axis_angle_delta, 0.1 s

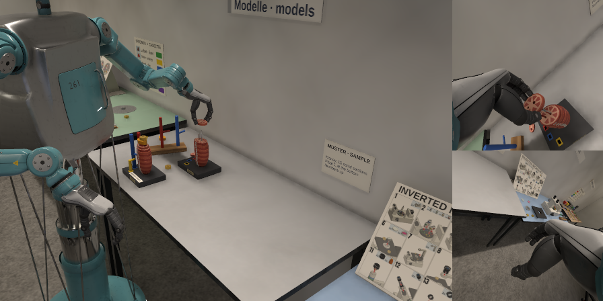R 367 -370 176, 1 0 -100, 100 0 1, 65, tips 15 7 125, 21 87 126, 4 87 125. L 398 350 230, 2 2 -100, -65 -76 -3, 36, tips 15 -16 124, 22 -68 126, 4 -68 126. Base. Camera 851 -1048 750, -22 89 -41, 97 25 0

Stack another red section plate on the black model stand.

right position: 0.0 0.0 0.0; gripper: 6.5; thumb: 0.0 0.1 0.0; index: 0.0 -0.1 0.0; middle: 0.0 0.0 0.0
left position: -0.4 0.6 0.0; rotation: 0.02 0.11 0.99 0.5; gripper: 2.2; thumb: 0.1 -1.5 -0.3; index: -0.1 1.0 -0.3; middle: 0.0 0.5 -0.2
base: 0.0 0.0 0.0
